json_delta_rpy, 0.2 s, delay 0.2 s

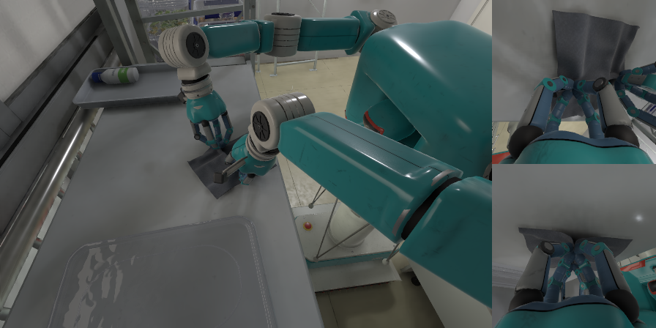R 549 22 945, -18 25 -95, -97 10 21, 3, tips 0 -9 121, 8 0 120, 0 7 120, -4 0 119. L 500 91 930, 25 -36 -90, 95 -10 30, 2, tips 0 7 119, 8 0 120, 0 -9 120, -4 0 119. Camera 523 410 1328, -6 -64 -77, -99 12 -2

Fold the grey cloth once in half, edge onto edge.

{"right": {"position": {"x": -0.2, "y": 0.2, "z": 4.9}, "rotation": {"roll": 0.0, "pitch": 0.0, "yaw": -0.5}, "grip": 0.00}, "left": {"position": {"x": -0.2, "y": 0.1, "z": 6.2}, "rotation": {"roll": 0.1, "pitch": 0.3, "yaw": -0.5}, "grip": 0.00}}
